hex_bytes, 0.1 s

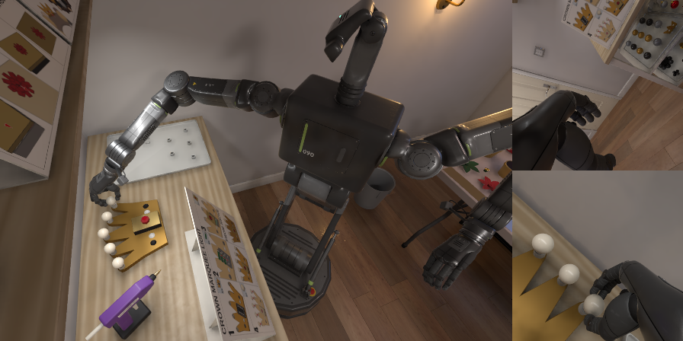R -507 836 553, 1 100 0, -88 1 -47, 28, tips 15 24 124, 24 67 125, 6 67 125, -10 41 64, -21 39 58. L 566 734 258, 4 89 -45, 94 11 32, 60, tips 15 -9 124, 21 -84 125, 4 -84 125, -12 -85 122, -27 -84 111. Base. Camera 896, 4 75 66, 100 -5 0

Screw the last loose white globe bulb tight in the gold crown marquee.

8028048028038039D2DDE80380C7FE8007F17FE8007E57F88017FF7E98068077F08008008008008008005FE800800800800800800800800800800800800800800800800800800
